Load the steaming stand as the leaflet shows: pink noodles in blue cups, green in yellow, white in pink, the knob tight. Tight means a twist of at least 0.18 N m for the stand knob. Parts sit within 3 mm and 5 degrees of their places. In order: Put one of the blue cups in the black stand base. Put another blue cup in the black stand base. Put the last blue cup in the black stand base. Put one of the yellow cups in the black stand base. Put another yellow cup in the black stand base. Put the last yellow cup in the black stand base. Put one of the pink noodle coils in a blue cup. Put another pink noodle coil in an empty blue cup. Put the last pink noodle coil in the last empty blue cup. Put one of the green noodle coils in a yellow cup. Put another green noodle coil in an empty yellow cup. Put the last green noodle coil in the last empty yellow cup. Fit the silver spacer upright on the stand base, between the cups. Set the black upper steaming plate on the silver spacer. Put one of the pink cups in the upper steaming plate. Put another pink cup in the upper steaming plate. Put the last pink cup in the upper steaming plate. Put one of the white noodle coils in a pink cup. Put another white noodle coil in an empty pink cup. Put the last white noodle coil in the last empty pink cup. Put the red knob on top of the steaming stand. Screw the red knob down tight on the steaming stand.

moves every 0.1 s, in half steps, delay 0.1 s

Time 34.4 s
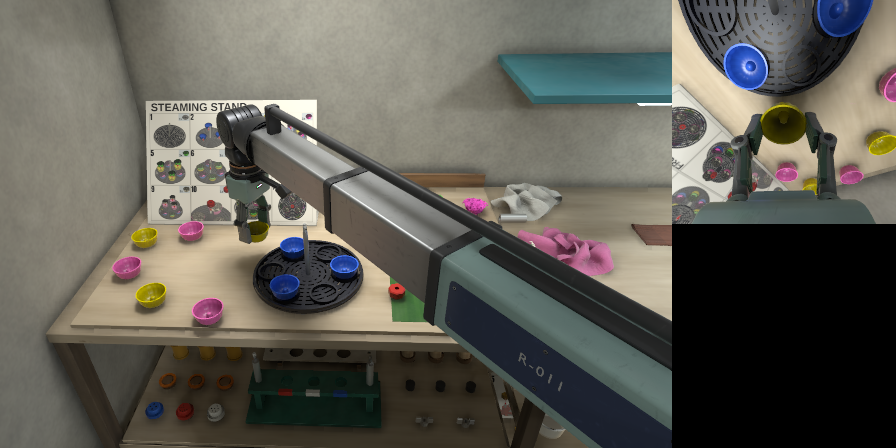C533 R455641461499600499450499413052e467584440

R652502515
R640514504
R623528497500502498500
R588542492
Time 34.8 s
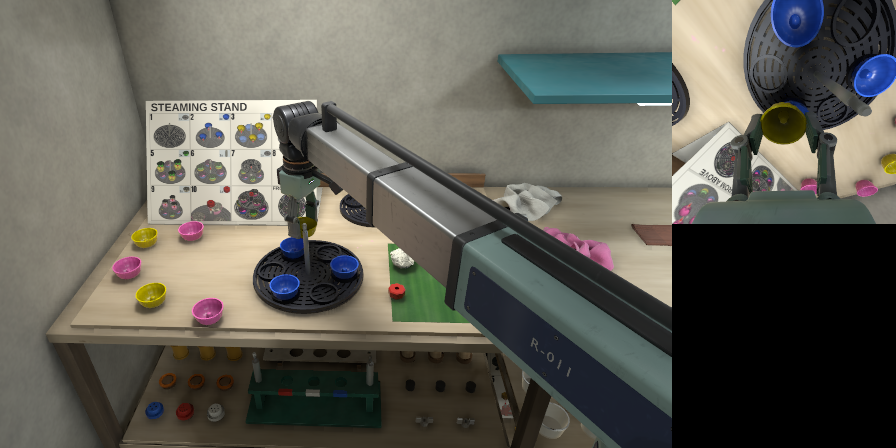C533 R480641463499600499449499414052e490584441

R557550491
R529546493
R514536496
hold
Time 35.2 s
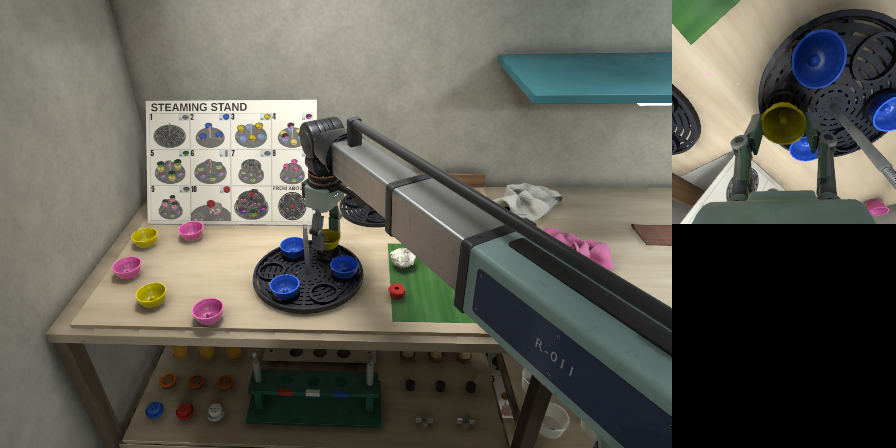C533 R490649462500600499448499415052e501591440

hold
R500502500
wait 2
R498506500
R498510500
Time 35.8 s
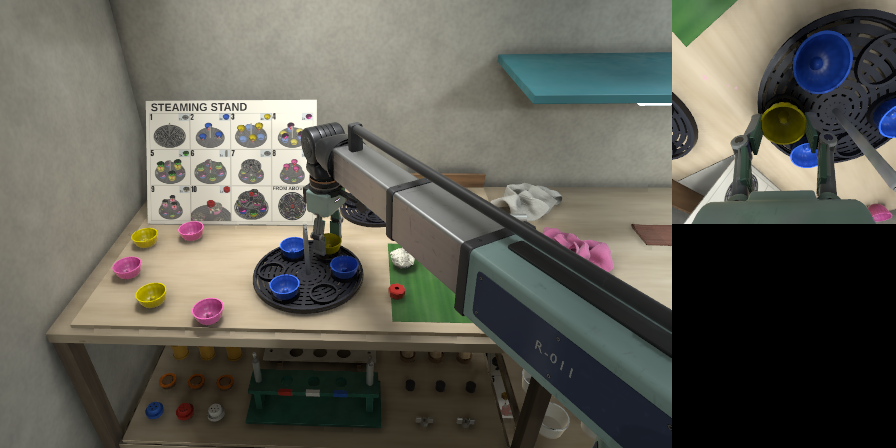C533 R490651462500600499448499415052e502593439

R496514501
R496514501
R498512500
R500510498
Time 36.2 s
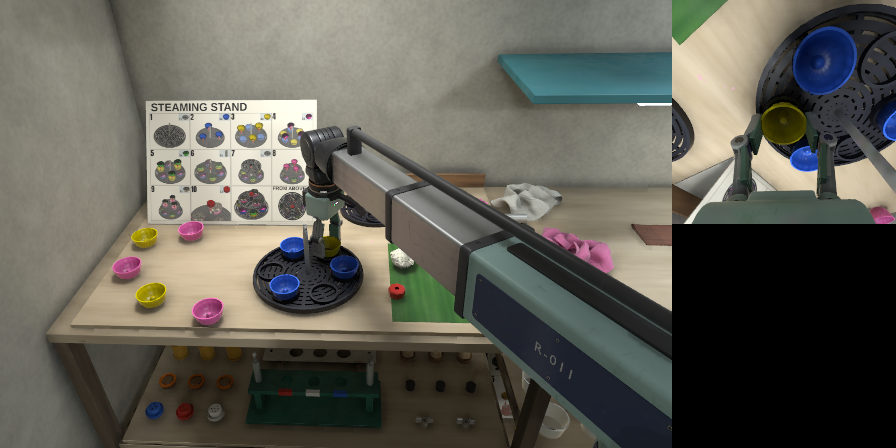C533 R490653462500600499448499415052e501595439

hold
R500504498500500500515
hold
hold
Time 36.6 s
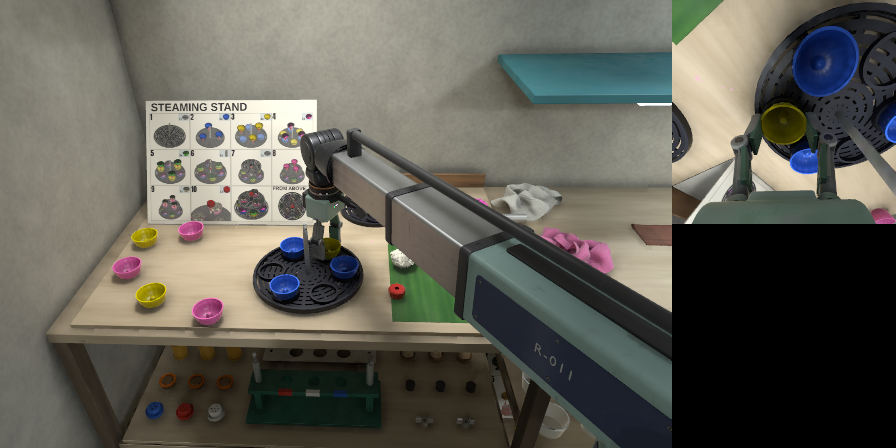C533 R490654461500600499448499415054e501596439

hold
R500498500
R500486500
R497472505500500500506
R482452517
